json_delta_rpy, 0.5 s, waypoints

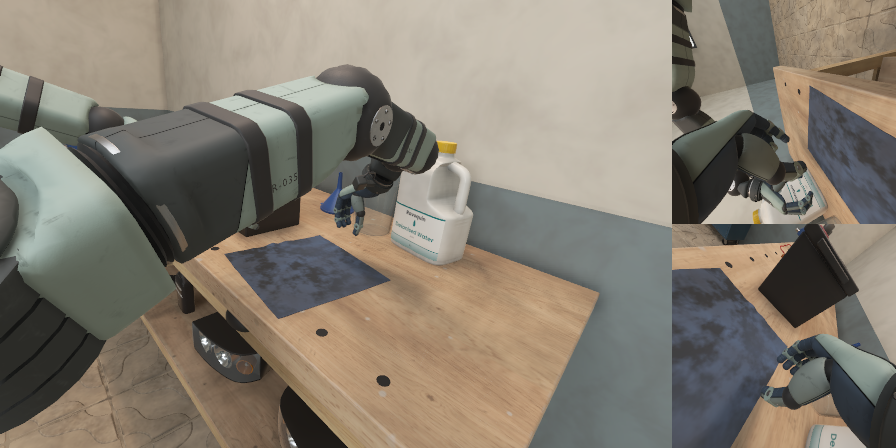R 610 -428 964, -2 1 -100, 80 61 -1, 38, tips 13 14 104, 18 65 105, 3 64 105, -10 65 102. L 501 -238 999, 44 -60 -66, 80 60 -1, 21, tips 13 -16 104, 12 -62 106, 5 -37 62, -8 -34 56. Camera -51 -383 1216, 94 -2 -35, 1 -100 9

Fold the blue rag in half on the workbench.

{"right": {"position": {"x": 20.3, "y": -0.1, "z": -69.9}, "rotation": {"roll": -0.8, "pitch": -0.6, "yaw": -0.5}, "grip": 0.46, "thumb": {"thumb_x": 0.0, "thumb_y": 0.2, "thumb_z": 0.1}, "index": {"index_x": 0.0, "index_y": -0.5, "index_z": -0.3}, "middle": {"middle_x": 0.0, "middle_y": 0.4, "middle_z": -0.5}, "ring": {"ring_x": 0.0, "ring_y": -0.2, "ring_z": 0.0}}, "left": {"position": {"x": -3.1, "y": -25.8, "z": -100.7}, "rotation": {"roll": 0.1, "pitch": 0.0, "yaw": 0.5}, "thumb": {"thumb_x": 0.0, "thumb_y": 0.1, "thumb_z": 0.0}, "index": {"index_x": -0.2, "index_y": -0.1, "index_z": 0.0}, "middle": {"middle_x": 0.0, "middle_y": -0.1, "middle_z": 0.0}, "ring": {"ring_x": 0.8, "ring_y": 0.0, "ring_z": -0.4}}}
